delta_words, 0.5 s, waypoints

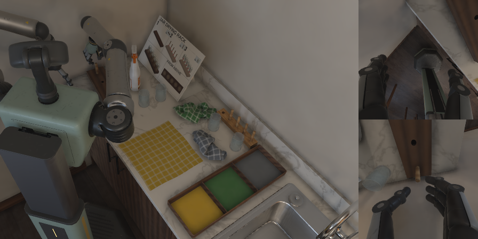R -360 1267 1475, -12 96 24, -89 0 -45, 32, tips 0 -26 145, 23 23 147, 0 24 147, -23 23 146. L -512 1226 1246, 0 100 0, 97 0 -22, 126, tips 0 76 145, 23 -74 147, 0 -74 147, -23 -74 147. Base. Camera 2320, 6 76 64, 100 -8 0

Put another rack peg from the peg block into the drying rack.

R right 93 up 14 near 117 cw 12 open 1t500500500i500500500m500500500r500500500 L right 0 tipaway 0 B500500500
